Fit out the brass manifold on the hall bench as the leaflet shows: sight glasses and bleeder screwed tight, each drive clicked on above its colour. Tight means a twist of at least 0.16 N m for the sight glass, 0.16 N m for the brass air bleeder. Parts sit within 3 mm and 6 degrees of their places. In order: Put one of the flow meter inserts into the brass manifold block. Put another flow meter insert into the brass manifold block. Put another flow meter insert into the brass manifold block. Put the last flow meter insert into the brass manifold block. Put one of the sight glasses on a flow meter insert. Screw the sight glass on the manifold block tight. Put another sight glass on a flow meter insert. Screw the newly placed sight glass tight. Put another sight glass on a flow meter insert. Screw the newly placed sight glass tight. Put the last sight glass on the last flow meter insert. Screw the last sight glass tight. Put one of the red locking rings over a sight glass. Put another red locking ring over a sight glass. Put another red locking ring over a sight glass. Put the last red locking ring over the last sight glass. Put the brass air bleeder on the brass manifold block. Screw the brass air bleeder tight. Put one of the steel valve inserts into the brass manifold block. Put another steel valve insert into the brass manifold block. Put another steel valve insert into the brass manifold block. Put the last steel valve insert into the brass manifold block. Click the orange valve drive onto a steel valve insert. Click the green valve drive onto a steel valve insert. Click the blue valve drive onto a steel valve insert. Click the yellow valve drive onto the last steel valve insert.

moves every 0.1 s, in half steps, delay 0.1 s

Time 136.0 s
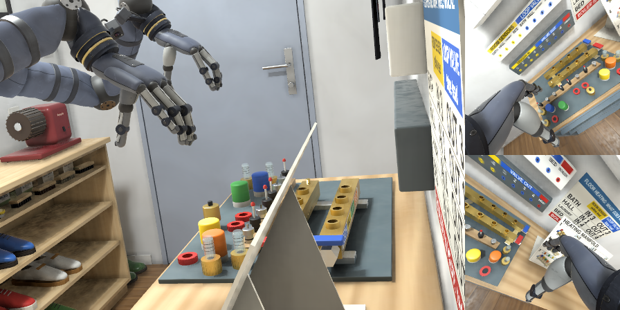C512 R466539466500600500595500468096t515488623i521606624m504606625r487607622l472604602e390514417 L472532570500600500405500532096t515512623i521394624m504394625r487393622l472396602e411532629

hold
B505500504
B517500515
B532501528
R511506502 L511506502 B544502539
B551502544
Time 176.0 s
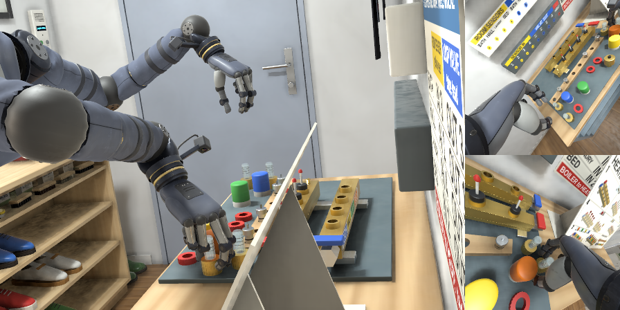C512 R479595478500600500569500427042t515518624i524576625m507576625r490541566l478539560e442524421 L495550601500600500420500560031t515477624i524430625m507430625r490460566l479461560e410535641

hold
R500500500
Rt500504500i500496500m500496500
Rt500512500i500488500m500488500
Rt500512500i500488500m500488500
Rt500503500i500499500m499499500l501500499
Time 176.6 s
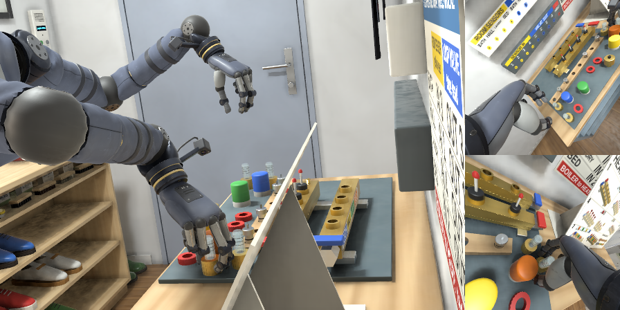C512 R479595477500600500569500427033t515523624i524571626m507571625r490541566l478539560e442524421 L495550601500600500420500560031t515477624i524430625m507430625r490460566l479461560e410535641

Rt501507498i499499499m499499498r500500498l501500498
Rt501514496i499496498m499496497r500500497l501500497
Rt501515495i499493498m500493497r500500497
R500498500t501515496i499491498m500491498r500500497l500500497
R500494500r500500497
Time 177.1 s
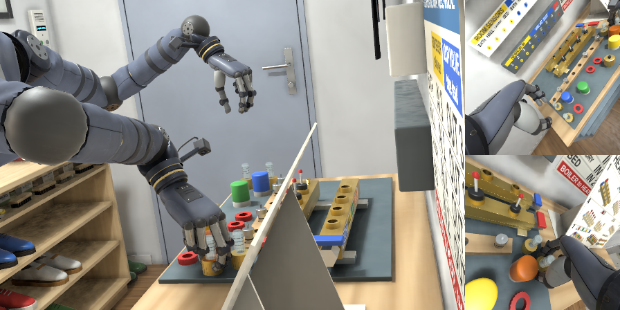C512 R479595477500600500569500427025t515528624i523568625m506568625r490540563l479540557e442524421 L495550601500600500420500560031t515477624i524430625m507430625r490460566l479461560e410535641

R500480500i499491498r500500497l500500498
R500464500t500515496r500500497l501501498
R503446500500490500500
R507436502500480500500m500492497r500501497l500501498
R518434507500470500500
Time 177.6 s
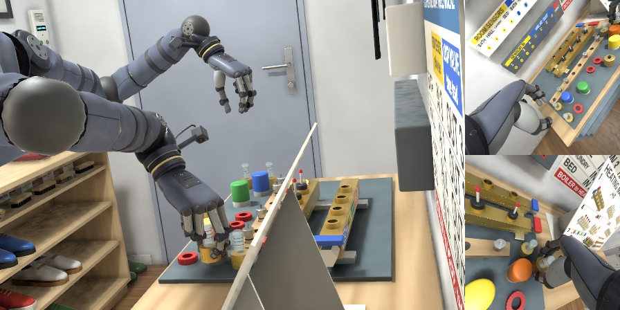C512 R479588477500600500571500429024t515528624i524567625m506567625r490540559l479540554e442520420 L495550601500600500420500560031t515477624i524430625m507430625r490460566l479461560e410535641

R527440509500466500500
R538450511500464500500i499493498r499501499l500501499
R547456512500464500500
R552462516502464499500
R554466519502464499500r500501499l500500499
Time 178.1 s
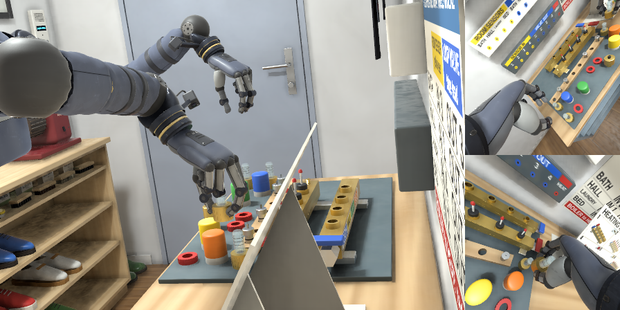C512 R488573480500600500589500455024t515528624i524567625m506567625r490542557l478542552e442509416 L495550601500600500420500560031t515477624i524430625m507430625r490460566l479461560e410535641

R557472519500464500500
R561478521500464500500
R561490521502464499500
R560504520502466499500
R544528515502470499500
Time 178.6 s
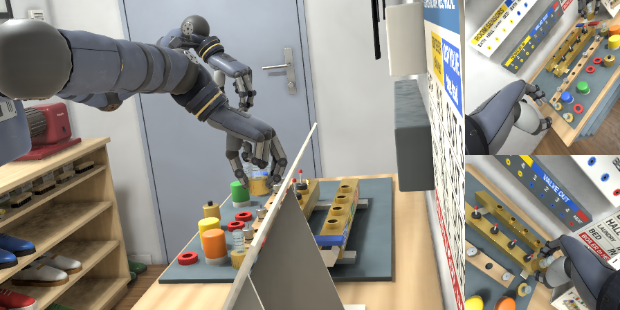C512 R506566486500600500600500492024t515528624i524567625m506567625r490543556l478542551e443505418 L495550601500600500420500560031t515477624i524430625m507430625r490460566l479461560e410535641

R524546509502478499500
R508548501500488500500
R500538500
R497520500
R497506500
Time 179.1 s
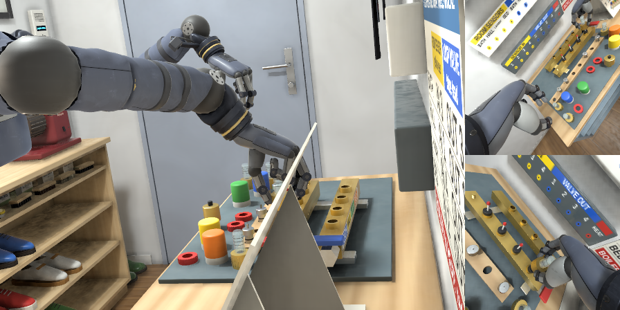C512 R511576488499600500600501506024t515528624i524567625m506567625r490543556l478542551e444510419 L495550601500600500420500560031t515477624i524430625m507430625r490460566l479461560e410535641

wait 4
R500500500
hold
hold
R499504498
R496508498
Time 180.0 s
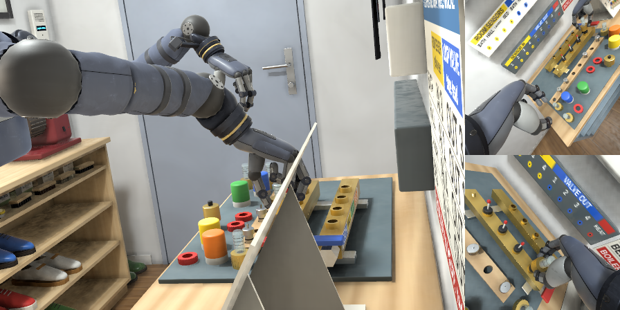C512 R511577488500600500600500506024t515528624i524567625m506567625r490543556l478542551e444510419 L495550601500600500420500560031t515477624i524430625m507430625r490460566l479461560e410535641

R499516498
R500522500
R500526500
R500524500500502497500
R500514500500512497500
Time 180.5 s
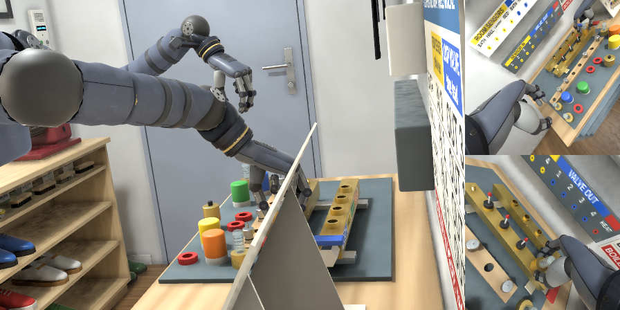C512 R511582488500600500600500506024t515528624i524567625m506567625r490543556l478542551e443513420 L495550601500600500420500560031t515477624i524430625m507430625r490460566l479461560e410535641

R502504499500526500500
R502504499500558503500
R502504499500588500500
R502504499500602500500
R500504497500604500500
